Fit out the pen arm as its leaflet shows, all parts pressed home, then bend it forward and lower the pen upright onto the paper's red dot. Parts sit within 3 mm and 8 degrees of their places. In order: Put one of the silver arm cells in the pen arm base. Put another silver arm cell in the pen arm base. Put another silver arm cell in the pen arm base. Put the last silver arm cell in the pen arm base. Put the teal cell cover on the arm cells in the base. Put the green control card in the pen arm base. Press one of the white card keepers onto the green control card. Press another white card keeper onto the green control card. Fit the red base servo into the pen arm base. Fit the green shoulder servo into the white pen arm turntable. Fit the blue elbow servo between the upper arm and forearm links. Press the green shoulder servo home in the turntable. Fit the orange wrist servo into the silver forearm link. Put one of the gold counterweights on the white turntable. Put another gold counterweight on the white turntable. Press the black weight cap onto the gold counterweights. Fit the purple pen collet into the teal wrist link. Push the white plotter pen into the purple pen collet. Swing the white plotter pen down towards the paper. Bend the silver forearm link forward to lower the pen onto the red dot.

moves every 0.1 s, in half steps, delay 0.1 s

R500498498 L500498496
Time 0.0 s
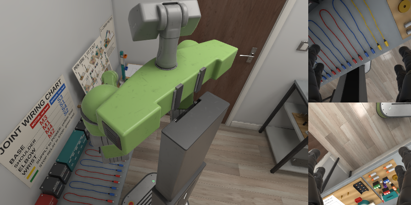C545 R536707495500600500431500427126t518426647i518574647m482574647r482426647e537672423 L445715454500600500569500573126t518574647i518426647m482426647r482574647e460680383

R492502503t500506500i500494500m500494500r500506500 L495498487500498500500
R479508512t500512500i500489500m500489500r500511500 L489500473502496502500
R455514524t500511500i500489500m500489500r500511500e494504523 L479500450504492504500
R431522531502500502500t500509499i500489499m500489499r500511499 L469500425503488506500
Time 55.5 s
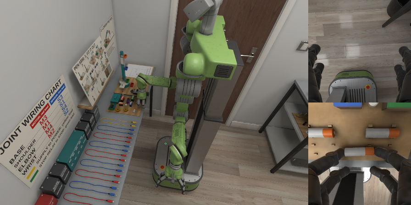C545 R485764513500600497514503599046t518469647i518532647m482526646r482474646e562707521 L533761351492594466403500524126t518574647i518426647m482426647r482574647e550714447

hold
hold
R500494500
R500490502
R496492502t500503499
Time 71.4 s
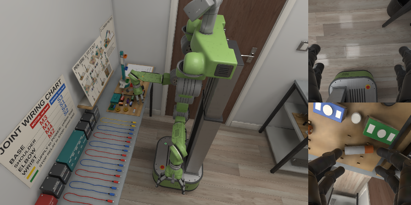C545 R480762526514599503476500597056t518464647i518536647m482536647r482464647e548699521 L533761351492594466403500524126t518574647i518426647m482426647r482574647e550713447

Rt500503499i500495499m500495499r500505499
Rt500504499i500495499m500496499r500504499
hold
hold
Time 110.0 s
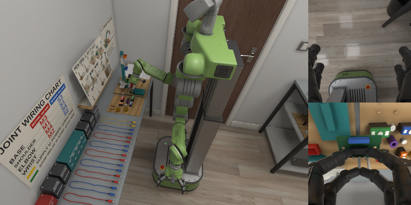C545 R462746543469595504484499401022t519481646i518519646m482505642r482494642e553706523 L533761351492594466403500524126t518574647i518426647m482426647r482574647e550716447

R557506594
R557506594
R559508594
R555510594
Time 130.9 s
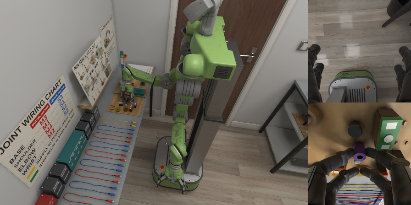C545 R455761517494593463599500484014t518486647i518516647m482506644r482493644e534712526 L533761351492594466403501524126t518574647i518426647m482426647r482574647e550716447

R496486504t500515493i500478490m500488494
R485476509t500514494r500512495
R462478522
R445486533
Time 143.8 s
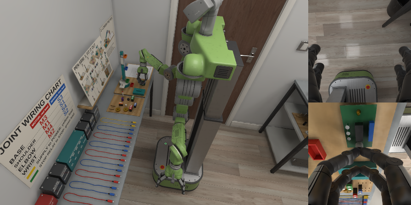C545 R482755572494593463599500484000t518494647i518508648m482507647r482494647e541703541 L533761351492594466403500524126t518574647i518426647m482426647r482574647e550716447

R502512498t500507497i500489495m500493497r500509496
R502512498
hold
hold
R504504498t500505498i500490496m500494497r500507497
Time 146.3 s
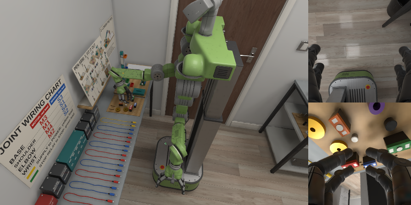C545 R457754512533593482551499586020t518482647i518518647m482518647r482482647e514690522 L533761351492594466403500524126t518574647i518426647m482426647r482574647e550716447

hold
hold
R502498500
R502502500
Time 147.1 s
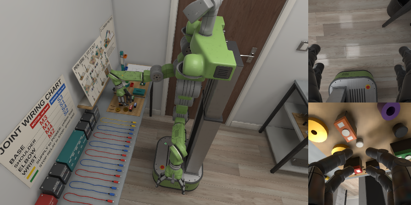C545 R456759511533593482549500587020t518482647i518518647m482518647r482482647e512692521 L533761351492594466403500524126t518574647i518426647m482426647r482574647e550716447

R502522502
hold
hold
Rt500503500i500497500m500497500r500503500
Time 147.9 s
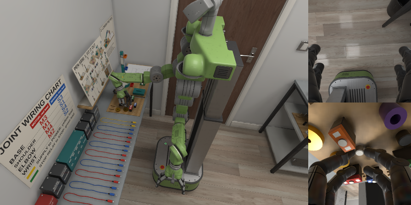C545 R456763511533593482549500587012t518486647i518515647m482513647r482486647e512694521 L533761351492594466403500524126t518574647i518426647m482426647r482574647e550716447

hold
Rt500504499
R502500500
hold
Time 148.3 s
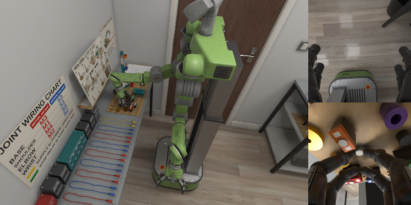C545 R456763511533593482549500587010t518487646i518514646m482509645r482491645e512694521 L533761351492594466403500524126t518574647i518426647m482426647r482574647e550716447

hold
R502500500
R502502500
R502504500
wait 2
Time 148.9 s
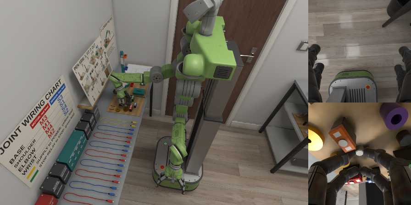C545 R456763511532593482549500587010t518487646i518514646m482508645r482491645e512694521 L533761351492594466403500524126t518574647i518426647m482426647r482574647e550716447

R502498500
R502490500
R498476498
R500462500500502500500
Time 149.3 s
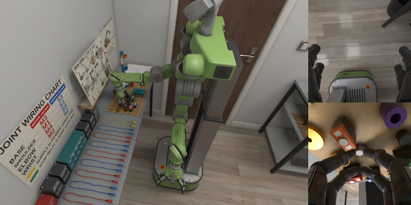C545 R456762511533593482549500587010t518487646i518514646m482508645r482491645e512694521 L533761351492594466403501524126t518574647i518426647m482426647r482574647e550716447

R515452515502510500500
R533450537504520502500
R550456559504530502500
R559466576504536502500e570494527 Le500502500
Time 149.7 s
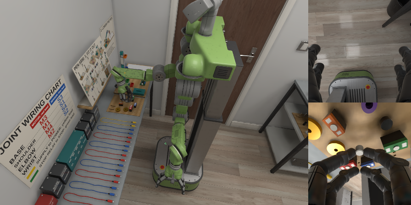C545 R460752515529594480557499582010t518487646i518514646m482508645r482491645e517692523 L533761351492594466403501524126t518574647i518426647m482426647r482574647e550716447

R558476586502540500500e566494529
R553484594502542500500e556490528 Le500498500
R543494597500544498500e541492528
R536500600500544498500e529498531
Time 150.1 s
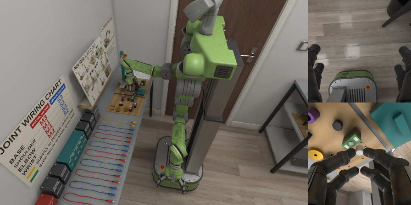C545 R471748533520594474579500562010t518487646i518514646m482508645r482491645e531691528 L533761351492594466403500524126t518574647i518426647m482426647r482574647e550716447

R530504603500544498500e519504532
R528506603498546500500e513506533
R526506603498546500500
R526506603498546500500
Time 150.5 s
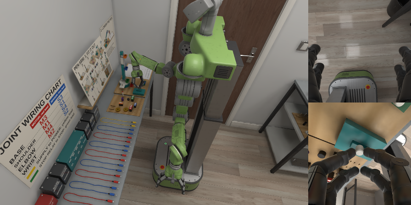C545 R476749551513594468593500537010t518487646i518514646m482508645r482491645e536692535 L533761351492594466403500524126t518574647i518426647m482426647r482574647e550716447

R526506603498546498500
R526506601500546498500
R525506595500544500500
R522508583500538500500
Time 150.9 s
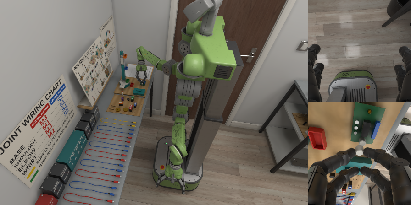C545 R482750575500593463600500500010t518487646i518514646m482508645r482491645e537693544 L533761351492594466403500524126t518574647i518426647m482426647r482574647e550716447

R517514556500526500500
R509520529502514500500
R503516508
R502506500
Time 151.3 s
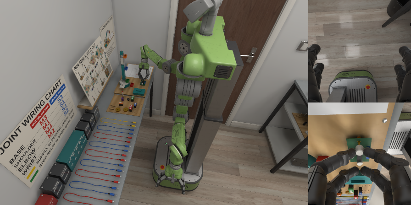C545 R485753585494593463599500484010t518487646i518514646m482508645r482491645e538695549 L533761352492594466403500524126t518574647i518426647m482426647r482574647e550716447

hold
R502498498
hold
R500502498
R500506496
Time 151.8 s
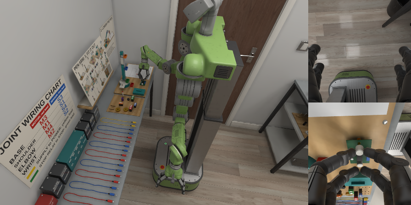C545 R485754586494593464599500483010t518487646i518514646m482508645r482491645e538695549 L533761351492594466403500524126t518574647i518426647m482426647r482574647e550716447

R500508496
R500508496
R502506498502500502500
R502508500
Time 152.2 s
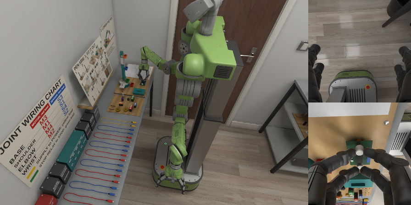C545 R485756585494593464599500483010t518487646i518514646m482508645r482491645e538696549 L533761351492594466403500524126t518574647i518426647m482426647r482574647e550716447

R502508498
R502508498
hold
hold
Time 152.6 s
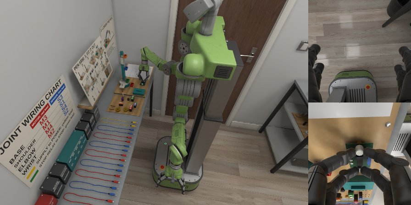C545 R485758585493593464599501483010t518487646i518513646m482508645r482491645e538697549 L533761351492594466403500524126t518574647i518426647m482426647r482574647e550716447

hold
hold
R500498500t500502499i500497499
Rt500501500i500499500
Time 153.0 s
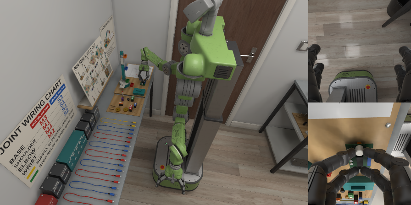C545 R485758585493593465599501483010t518487646i518513646m482508645r482491645e539697549 L533761351492594466403500524126t518574647i518426647m482426647r482574647e550716447

Rt500499500i500501500m500501500r500499500
R502498498t500499500i500501500m500502500r500498500
Rt500498500i500502500m500503500r500497500
Rt500497500i500503500m500503500r500497500
Rt500497500i500503500m500503500r500497500
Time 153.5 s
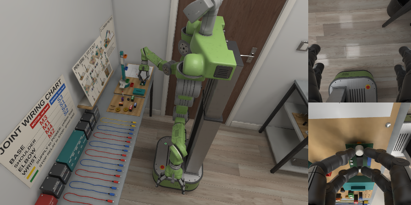C545 R485758585493593464599501483013t518486647i518515646m482510645r482490645e538697549 L533761351492594466403500524126t518574647i518426647m482426647r482574647e550716447

Ri500502500m500505501r500495501
Rm500505501r500495501
Rt500499500m500505501
Rr500497501
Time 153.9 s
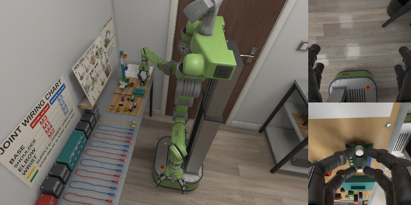C545 R485758585493593464599501483019t518483647i518518646m482514646r482485646e538697549 L533761351492594466403500524126t518574647i518426647m482426647r482574647e550716447

R502490500
R502484500
R502480502500500498500
R502484500
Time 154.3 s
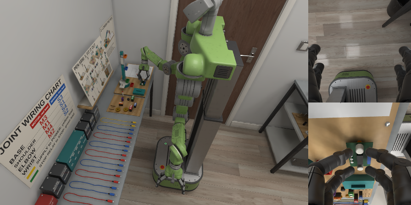C545 R485757585493593465599501483019t518482647i518518646m482517646r482483646e539697549 L533761351492594466403501524126t518574647i518426647m482426647r482574647e550716447

R502488500
hold
hold
Rt500503500i500498500m500498500r500502500
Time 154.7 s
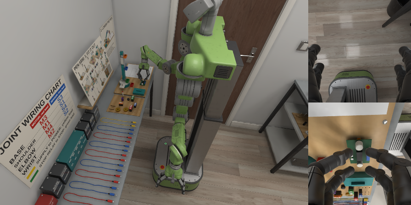C545 R485754586494593465599500483019t518482647i518518646m482517646r482482646e538695549 L533761351492594466403501524126t518574647i518426647m482426647r482574647e550716447

Rt500505500i500495500m500496500r500505500
Rt500505500
Rt500505500i500495500m500496500r500505500
Rt500505500i500495500m500496500r500505500
Rt500505500i500495500r500505500
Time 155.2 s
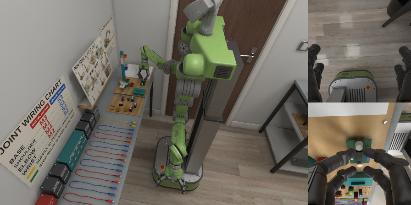C545 R485754586494593464599500483011t518487647i518514647m482514646r482486647e538695549 L533761351492594466403500524126t518574647i518426647m482426647r482574647e550716447

Rt500505500i500495500m500496500r500505500
Rt500505500i500495500m500496500r500505500
Ri500495500m500496500r500505500
R500502498m500496501
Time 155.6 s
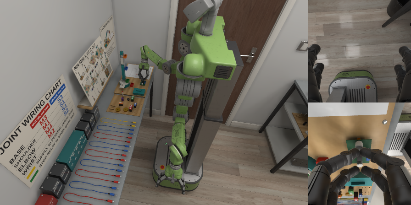C545 R485754586494593464599500483000t518493647i518508647m482509646r482492647e538695549 L533761351492594466403500524126t518574647i518426647m482426647r482574647e550716447

R500506498m500496500
R502506498t500507497i500490496m500492497r500509496
R502510498t500508496i500489495m500492495r500510495
R500510500i500488494m500492495r500510495
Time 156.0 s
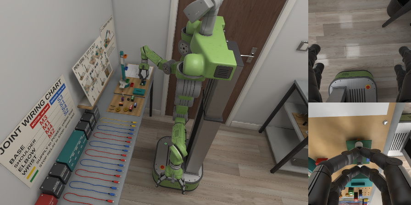C545 R485755586494593465599500483000t518494647i518507648m482507647r482494647e538696549 L533761351492594466403500524126t518574647i518426647m482426647r482574647e550716447

R502512500t500509496i500487494m500491495r500511495
Rt501510496i500485493m500489495r500512494
R502512500i500483493m500488495r500513494
Rt501511495i500482492m500487494r500514493
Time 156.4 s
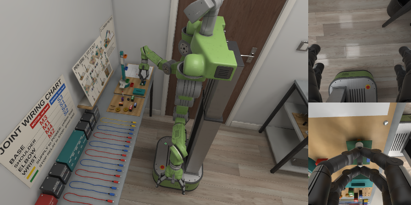C545 R485755586494593465599500483000t518494647i518508647m482507646r482496646e538696549 L533761351492594466403500524126t518574647i518426647m482426647r482574647e550716447

Rt500512494i500481491m500485493r500515492
Rr500515492
R502504500t500507496i500487493m500491495r500509495
R502498498t501496499i500500498m500502499r500496499
R502492500t501489499i500509499m500510500r500487500
R500488498498498500500t500487500i500511500m500511501r500487501
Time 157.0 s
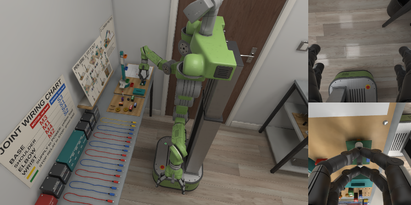C545 R485755585494593465599500483000t518494646i518508647m482507646r482495646e538696549 L533761351492594466403500524126t518574647i518426647m482426647r482574647e550716447

R499482488500494502500t500491501
R497480472502486502500t500498501i500503501m500503501r500496501
R487484445504472502500t500495500i500506500m500506500r500494500
R478490415506456503500t500490500i500510500m500510500r500489500
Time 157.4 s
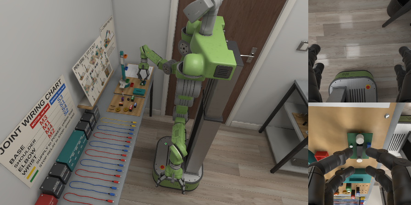C545 R484752583495593465599501488019t518482647i518518647m482517646r482483647e538695548 L533761352492594466403501524126t518574647i518426647m482426647r482574647e550716447

R476494397508446505500t500485500i500515500m500515500r500485500
R475496391507442507500i500512500r500488500
R473496387507442507500
R473494387508442505500
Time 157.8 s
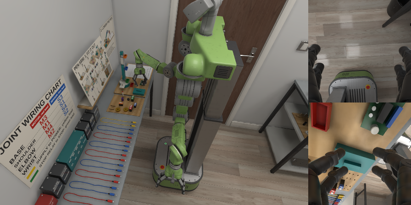C545 R478751561505596471596504529047t519468647i518531647m482531647r482469647e539694538 L533761351492594466403501524126t518574647i518426647m482426647r482574647e550716447

R475494387508442505500
R475496387507440507500
R473498387505440507500
R471498389506442505500
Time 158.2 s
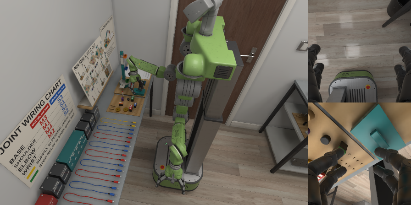C545 R473750541512597480578503563050t519467647i518533647m482533647r482467647e539694529 L533761351492594466403501524126t518574647i518426647m482426647r482574647e550716447

R467500390504442502500
R464504392504444500500
R464506398502446498500
R465506406500450498500
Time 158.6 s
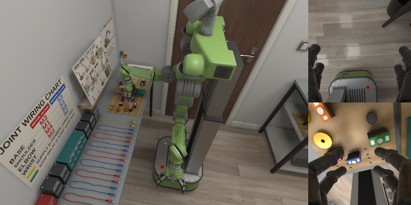C545 R465751515518598492541500591050t519467647i518533647m482533647r482467647e532692522 L533761351492594466403501524126t518574647i518426647m482426647r482574647e550716447

R473506429498464498500
R482504454498476500500
R492502479
R499500494500496502500
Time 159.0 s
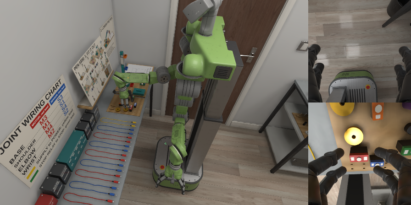C545 R460752502521598497517499599050t519467647i518533647m482533647r482467647e523690515 L533761351492594466403501524126t518574647i518426647m482426647r482574647e550716447

hold
hold
hold
hold
R500500502
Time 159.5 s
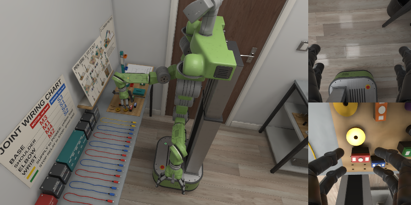C545 R460752502521598497516499599050t519467647i518533647m482533647r482467647e523690515 L533761351492594466403500524126t518574647i518426647m482426647r482574647e550716447

hold
hold
hold
R502516502
R502532502
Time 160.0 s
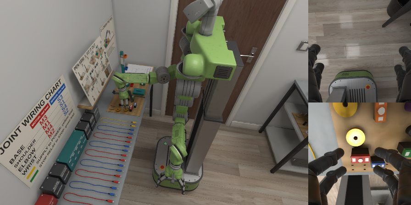C545 R459752502521598497516499599050t519467647i518533647m482533647r482467647e523690515 L533761351492594466403500524126t518574647i518426647m482426647r482574647e550716447

R502540502498498500500
R502536502t500503500i500497500m500497500r500503500
R502524502t500505500i500495500m500495500r500505500
R502512500t500505500i500495500r500505500
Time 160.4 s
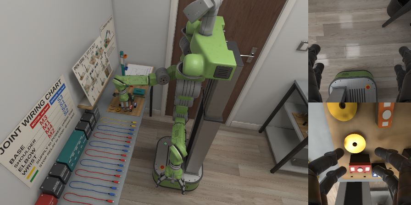C545 R459760502521598497515500599049t519467647i518533647m482532647r482468647e522693515 L533761351492594466403501524126t518574647i518426647m482426647r482574647e550716447

Rt500506500i500495500m500495500r500505500
Rt500506500i500494500m500495500r500505500
R502498502t500506500i500494500m500495500r500505500
Rt500506500i500494500m500499500r500501500
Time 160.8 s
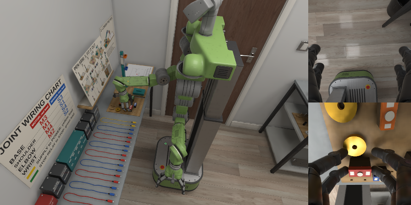C545 R459762502521598497515500599038t519473647i518528647m482528647r482473647e522694515 L533761351492594466403500524126t518574647i518426647m482426647r482574647e550716447

Rt500500499i500494500m500500499
Rt500498500i500494500
Rt500497500i500494500
Ri500494500
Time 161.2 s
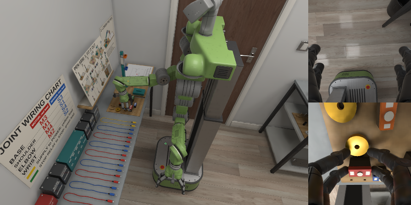C545 R459762502521598497515500599026t519477646i518520647m482528646r482473647e522694515 L533761351492594466403500524126t518574647i518426647m482426647r482574647e550716447

Ri500494500m500500501
Ri500494500
Rt500507498i500492496m500492498r500510497
Rt500515495i500481490m500479493r500522492
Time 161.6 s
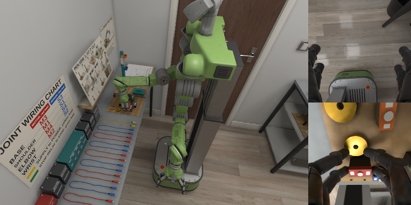C545 R459761502521598497515500599022t519476647i518514647m482528647r482473647e522694515 L533761351492594466403500524126t518574647i518426647m482426647r482574647e550716447

Rt500525490i500470482m500467486r500533486
Rt500527489i500467480m500465485r500535484
hold
hold
R500482498i500466479r500533485
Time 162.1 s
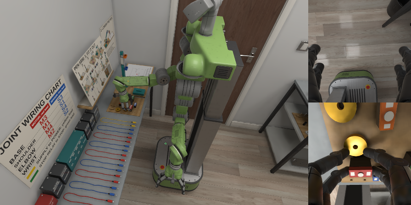C545 R459762502521598497515500599021t518476647i518514647m482526646r482476646e522694515 L533761351492594466403500524126t518574647i518426647m482426647r482574647e550716447

R500466500502504500500
R501454512504522502500
R505454529504542504500
R509464547505558507500
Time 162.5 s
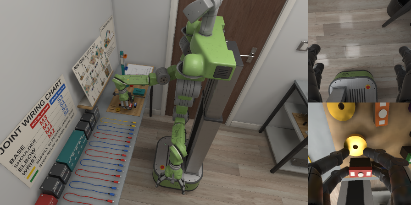C545 R459756503520598497521499598021t518476647i518514647m482526646r482476646e523692516 L533761351492594466403501524126t518574647i518426647m482426647r482574647e550716447

R512476557507566509500
R514484562509572509500
R514486562509572507500
R514488562507572507500
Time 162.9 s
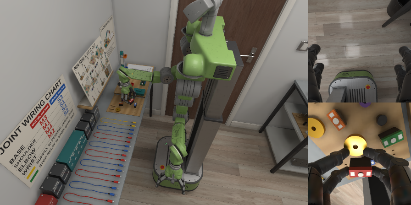C545 R461750514511599494563498578021t518476647i518514647m482526646r482476646e531695520 L533761351492594466403500524126t518574647i518426647m482426647r482574647e550716447

R512490561505570507500
R512490559503570506500
R510492559503572506500
R510496559501572506500
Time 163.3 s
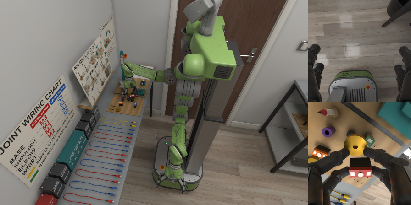C545 R463748525504600494591499542021t518476647i518514647m482526646r482476646e537698523 L533761351492594466403501524126t518574647i518426647m482426647r482574647e550716447

R508496559497572506500
R506500557495572506500
R504502557493570505500
R502504557493570507500
